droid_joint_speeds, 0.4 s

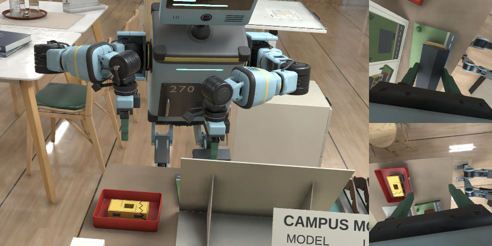R joints 137 55 -90 111 101 -98 -32, 482 -270 929, 0 0 -100, -100 2 0, 88. L joints 130 8 -91 78 -84 91 -21, 547 -9 876, 0 0 -100, -100 1 0, 55. Torso joints 304. Base. Camera 1783 -279 1568, -90 13 -43, 12 99 5

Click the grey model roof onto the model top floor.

[0.00, 0.00, 0.00, 0.00, 0.00, 0.00, 0.00, 0.20, -0.01, -0.01, 0.00, -0.01, 0.00, 0.00, 0.00, 0.60, 0.000, 0.000, 0.000, 0.000]
